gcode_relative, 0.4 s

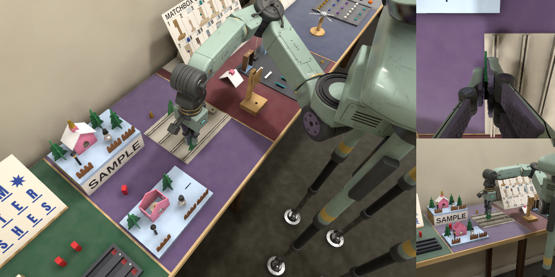R 570 157 110, 0 -1 -100, 98 -21 0, 2. Base. Camera 305 590 827, 25 -52 -82, -90 -44 0

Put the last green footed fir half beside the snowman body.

G91 G1 X-28.1 Y82.9 Z-14.6 A0.0 B0.0 C0.0 S0.0
